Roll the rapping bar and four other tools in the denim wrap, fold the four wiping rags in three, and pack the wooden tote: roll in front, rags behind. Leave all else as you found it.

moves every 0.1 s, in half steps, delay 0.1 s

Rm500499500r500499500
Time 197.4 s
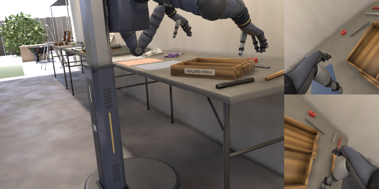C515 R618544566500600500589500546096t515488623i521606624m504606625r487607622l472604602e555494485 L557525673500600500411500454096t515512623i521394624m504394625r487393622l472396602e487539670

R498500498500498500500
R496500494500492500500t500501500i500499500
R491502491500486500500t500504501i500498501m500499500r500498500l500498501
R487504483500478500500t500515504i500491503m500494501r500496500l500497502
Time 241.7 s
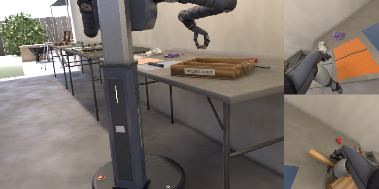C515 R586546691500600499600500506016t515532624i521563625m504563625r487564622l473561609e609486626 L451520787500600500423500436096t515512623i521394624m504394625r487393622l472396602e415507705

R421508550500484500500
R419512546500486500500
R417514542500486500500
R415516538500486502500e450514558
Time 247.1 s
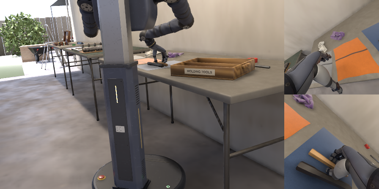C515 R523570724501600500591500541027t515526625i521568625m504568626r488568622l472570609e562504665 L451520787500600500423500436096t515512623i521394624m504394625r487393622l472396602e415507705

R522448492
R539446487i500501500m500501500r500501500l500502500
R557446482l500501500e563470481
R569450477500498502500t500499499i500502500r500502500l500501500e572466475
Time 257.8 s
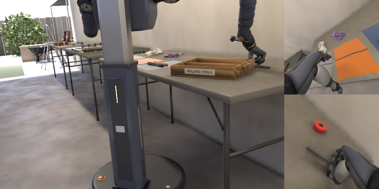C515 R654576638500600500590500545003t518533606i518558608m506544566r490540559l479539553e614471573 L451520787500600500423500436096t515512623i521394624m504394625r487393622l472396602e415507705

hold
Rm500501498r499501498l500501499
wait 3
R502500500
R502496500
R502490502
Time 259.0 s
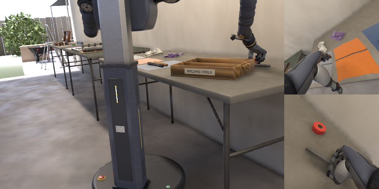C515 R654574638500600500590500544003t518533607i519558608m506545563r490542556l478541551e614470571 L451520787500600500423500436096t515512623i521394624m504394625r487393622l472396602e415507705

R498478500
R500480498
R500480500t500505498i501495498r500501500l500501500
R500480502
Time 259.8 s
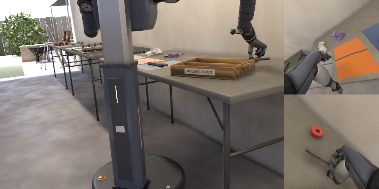C515 R654566638500600500590500545003t518533607i519557608m506545563r490543556l478542551e612467567 L451520787500600500423500436096t515512623i521394624m504394625r487393622l472396602e415507705

hold
hold
R496498504t500506496i501494496
R493498511t500507496
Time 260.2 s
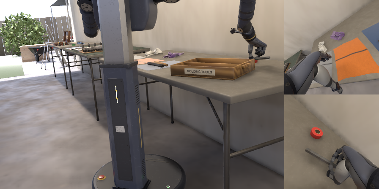C515 R654565638500600500590500545003t518533607i519557608m506545563r490543556l478542551e612467567 L451520787500600500423500436096t515512623i521394624m504394625r487393622l472396602e415507705

R487498519i501493496
R480498528
R473498538
R465498549
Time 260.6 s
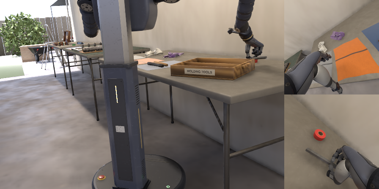C515 R650565643500600500590500545003t518533607i518557608m506545563r490543556l478542551e613468569 L451520787500600500423500436096t515512623i521394624m504394625r487393622l472396602e415507705

R462500559
R460500563
R459500565
R458500561500502500500
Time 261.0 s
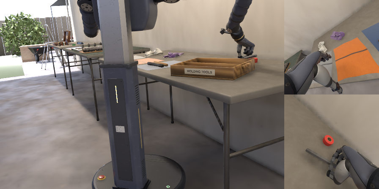C515 R643566655500600500590500545003t518533607i518557608m506545563r490543556l478542551e615472576 L451520787500600500423500436096t515512623i521394624m504394625r487393622l472396602e415507705

R460498561
R460496561
R460498561e504518554
R458498561e502516558
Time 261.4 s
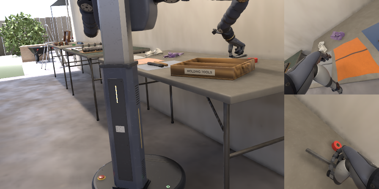C515 R634566668500600500590500544003t518533607i518557608m506545563r490543556l478542551e616477586 L451520787500600500423500436096t515512623i521394624m504394625r487393622l472396602e415507705

R456498559e500516556
R452498558e498518554
R452498558
R452496556502502500500
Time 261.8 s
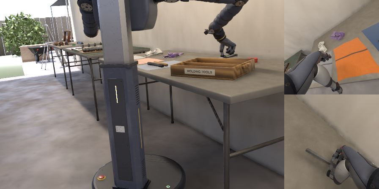C515 R625566681500600500590500544003t518533607i518557608m506545563r490543556l478542551e617480598 L451520787500600500423500436096t515512623i521394624m504394625r487393622l472396602e415507705

R452494556
R452494556
R450496558
R450498558e483514565
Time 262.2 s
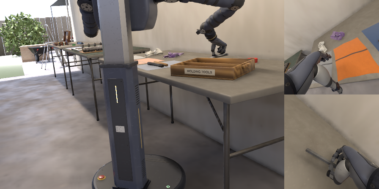C515 R614565693500600500590500543003t518533607i518557608m506545563r490543556l478542551e615484609 L451520787500600500423500436096t515512623i521394624m504394625r487393622l472396602e415507705

R452500558e481510566
R452498556
R452498556
R450498554500502500500
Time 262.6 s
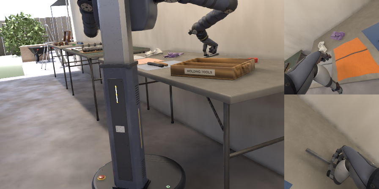C515 R604565705500600500590500543003t518533607i518557608m506545563r490543556l478542551e611487623 L451520787500600500423500436096t515512623i521394624m504394625r487393622l472396602e415507705

R447498550
R445498546
R441498540e468508552
R434496535e468506550
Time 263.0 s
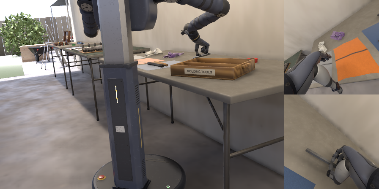C515 R593565716500600500591500542003t518533607i518557608m506545563r490543556l478542551e604491634 L451520787500600500423500436096t515512623i521394624m504394625r487393622l472396602e415507705

R432494529e467508545
R429496523e467510541
R429494521e465508541
R429494521e463508541
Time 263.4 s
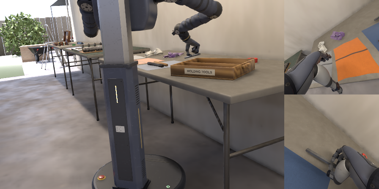C515 R578565722500600500591500542003t518533607i518557608m506545563r490543556l478542551e597492644 L451520787500600500423500436096t515512623i521394624m504394625r487393622l472396602e415507705

R429492521e461508539
R427492521e459508539
R429494519e457508537
R433496515e456508535
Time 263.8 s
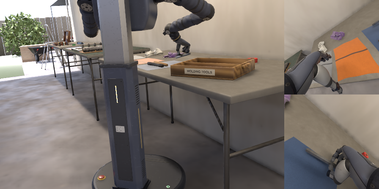C515 R563564727500600500591500542003t518533607i518557608m506545563r490543556l478542551e589494653 L451520787500600500423500436096t515512623i521394624m504394625r487393622l472396602e415507705

R439498512e460508529
R440498508e462508525
R446496502e467506520
R448494498e471504518
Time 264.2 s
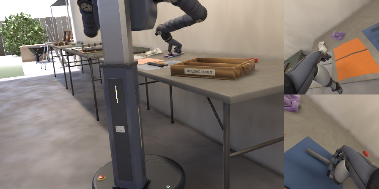C515 R550563729500600500591500542003t518533607i518557608m506545563r490543556l478542551e580496659 L451520787500600500423500436096t515512623i521394624m504394625r487393622l472396602e415507705

R453494491
R455494489
R457494487
R457494485
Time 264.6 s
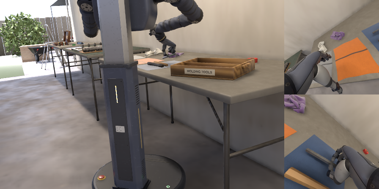C515 R540563727500600500591500542003t518533607i518557608m506545563r490543556l478542551e575497662 L451520787500600500423500436096t515512623i521394624m504394625r487393622l472396602e415507705

R461494485
R463496487
R471496490
R477496494
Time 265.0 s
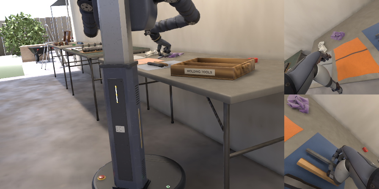C515 R532562725500600500591500542003t518533607i518557608m506545563r490543556l478542551e571499663 L451520787500600500423500436096t515512623i521394624m504394625r487393622l472396602e415507705

R484498495
hold
R498498498
hold
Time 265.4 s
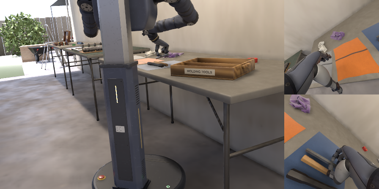C515 R529562724500600500591500542003t518533607i518557608m506545563r490543556l478542551e569500664 L451520787500600500423500436096t515512623i521394624m504394625r487393622l472396602e415507705

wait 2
R496500496
R490502495502500502500
R481506489504500502500e496502500
R477508486506500502500
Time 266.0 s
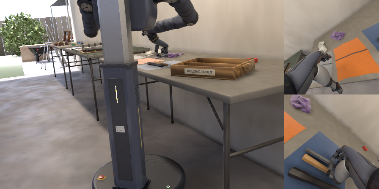C515 R527562723499600501591500542003t518533607i518557608m506545563r490543556l478542551e568500664 L451520787500600500423500436096t515512623i521394624m504394625r487393622l472396602e415507705

R473510484506500504500
R473514484506500504500
R477516488
R485516491502498502500
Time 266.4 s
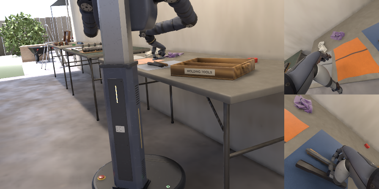C515 R522565720497600505591500542003t518533607i518557608m506545563r490543556l478542551e567502664 L451520787500600500423500436096t515512623i521394624m504394625r487393622l472396602e415507705

R492514495
R496514496
R498510498
R498506500
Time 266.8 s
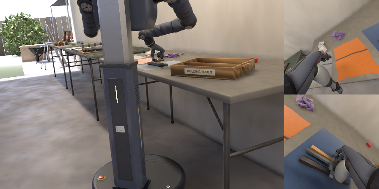C515 R520569719497600506590500543003t518533607i518557608m506545563r490543556l478542551e565504663 L451520787500600500423500436096t515512623i521394624m504394625r487393622l472396602e415507705

hold
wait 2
R502500498
R502504500
R502506500
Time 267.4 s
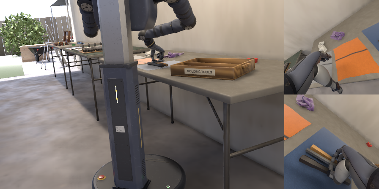C515 R520569719497600506590500543003t518533607i518557608m506545563r490543556l478542551e565505663 L451520787500600500423500436096t515512623i521394624m504394625r487393622l472396602e415507705

R500506502502502500500
R500506500
R498506500500500500500
R500506498
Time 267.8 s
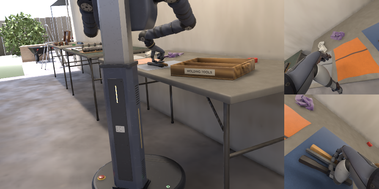C515 R520571720497600507591500542003t518533607i518557608m506545563r490543556l478542551e565506663 L451520787500600500423500436096t515512623i521394624m504394625r487393622l472396602e415507705

R500498498500500500500
hold
Rt499506497i502492495
hold
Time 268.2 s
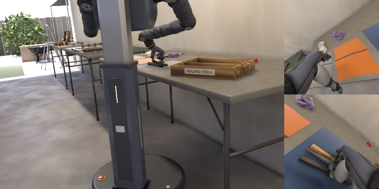C515 R520571720497600507591500542002t518534606i518558609m506545563r490543556l478542551e564506663 L451520787500600500423500436096t515512623i521394624m504394625r487393622l472396602e415507705

hold
hold
Rt500505498i501493496
Rt500502499i500497498
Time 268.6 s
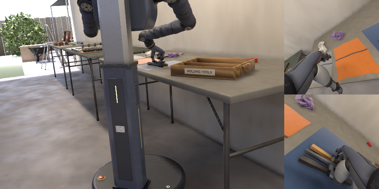C515 R520571720497600507591500542002t518534606i519558609m506545563r490543556l478542551e564506663 L451520787500600500423500436096t515512623i521394624m504394625r487393622l472396602e415507705

Rt500499500i500501500
Rt500498500i500502500
R500500498t500496501i500503500
Rt500497500
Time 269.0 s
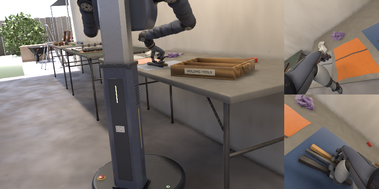C515 R520571720497600507591500542004t517533607i519559609m506545563r490543556l478542551e564506663 L451520787500600500423500436096t515512623i521394624m504394625r487393622l472396602e415507705

Rt500499500i499504500m500499505r500499504l500500502
R500500500t500497500i499505499m500498507l501498505
Rt500498500m500498508r500497504l500499503
Rm500500506r500499505l501498505
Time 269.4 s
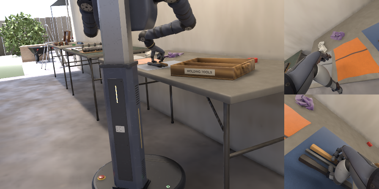C515 R520571719497600507591500542008t517530607i518563608m506543567r490542559l478541553e565506662 L451520787500600500423500436096t515512623i521394624m504394625r487393622l472396602e415507705

Rm500501504r500499505
Rt500499500m500501503r500500504l501499504
hold
Rr500500501
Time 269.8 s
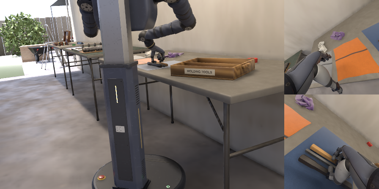C515 R520571720497600507591500542011t517528606i518565608m506544574r490540565l479539559e564506663 L451520787500600500423500436096t515512623i521394624m504394625r487393622l472396602e415507705

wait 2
R500492500
R500482500t500499500i500501500
R506468500
R516456499498502498500i500502500
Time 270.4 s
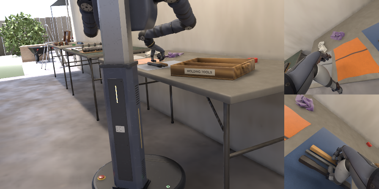C515 R520569719497600507591500542013t518527606i518566608m506544574r490540566l479539559e565505663 L451520787500600500423500436096t515512623i521394624m504394625r487393622l472396602e415507705

R534448498496506498500
R554446494494508496500t499499500i499502500
R568446491492510497500e547466491
R577452486492512497500t500498500e553466486
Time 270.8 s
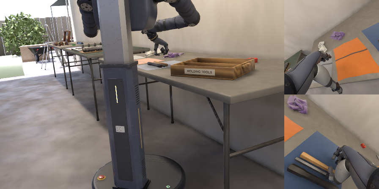C515 R529558719499600504592499538014t517527606i517568608m506544574r490540566l479539559e571501662 L451520787500600500423500436096t515512623i521394624m504394625r487393622l472396602e415507705

R583464480494514498500t500499500e558474476
R586476476496514498500e560470472
R588484472498516498500e562462467
R588492466498518500500e559472460
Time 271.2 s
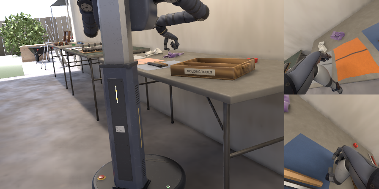C515 R546551714500600500596500529016t517525606i517569608m506544574r490540566l479539559e583494658 L451520787500600500423500436096t515512623i521394624m504394625r487393622l472396602e415507705

R587496462500518500500e558486450
R587496462500516500500e554492446
R588498464500518500500e550488446
R588498464500518500500
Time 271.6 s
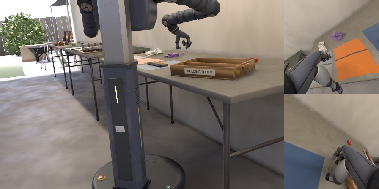C515 R565550706500600500599500516016t517525606i517569608m506544574r490540566l479539559e595490648 L451520787500600500423500436096t515512623i521394624m504394625r487393622l472396602e415507705

R588496464500518498500
R587496462498518500500t500499500i500501500
R587496462498518500500
R587494462500516500500
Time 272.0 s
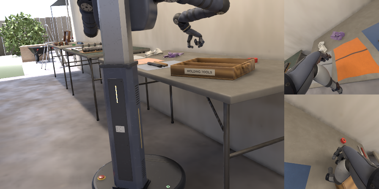C515 R584549698500600499600500503016t517525606i517569608m506544574r490540566l479539559e605488635 L451520787500600500423500436096t515512623i521394624m504394625r487393622l472396602e415507705

R587496460500516498500e530480444
R587498460500518500500e526478446
R585498458500518500500
R581500452500518500500
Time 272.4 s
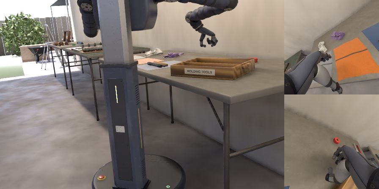C515 R603548690500600500600500490017t517525606i517570608m506544574r490540566l479539559e611484623 L451520787500600500423500436096t515512623i521394624m504394625r487393622l472396602e415507705

R576504442500520498500
R574506436500520498500
R571508435500520500500
R570508437500520500500
